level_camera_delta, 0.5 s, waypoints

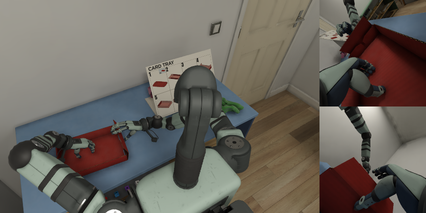R -192 821 618, -81 48 -34, -44 -88 -19, 81, tips 13 -10 103, 18 87 105, 3 88 106, -10 85 103. L -359 897 568, 1 100 2, -86 2 -52, 48, tips 12 -9 104, 17 -69 105, 3 -70 105, -11 -70 102. Base. Camera 911, 0 71 71, 100 0 0

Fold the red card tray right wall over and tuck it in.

R507510504497500509487t500510503i500495501m500496500r500495500 L501509499501500498485t497496500i500500500m500500500r500500500 B500500500
